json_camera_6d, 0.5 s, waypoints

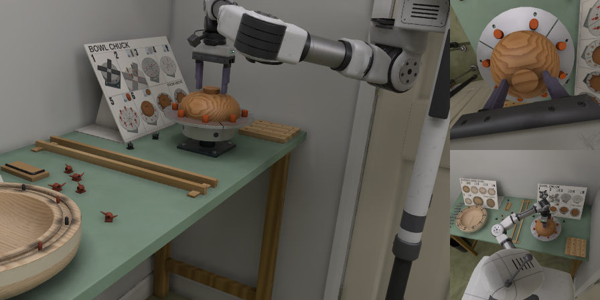R -38 -178 1406, -8 94 32, -89 -21 41, 70. Base. Camera 468, 8 -94 -32
{"arm": {"position": [-0.038, -0.178, 1.406], "rotation": [-0.453, 0.254, -0.855, -0.888, -0.212, 0.408], "gripper": 0.070}, "base": [0.000, 0.000, 0.000]}

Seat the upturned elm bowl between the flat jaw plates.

{"arm": {"position": [-0.035, -0.194, 1.400], "rotation": [-0.453, 0.254, -0.855, -0.888, -0.214, 0.407], "gripper": 0.075}, "base": [0.000, 0.000, 0.000]}
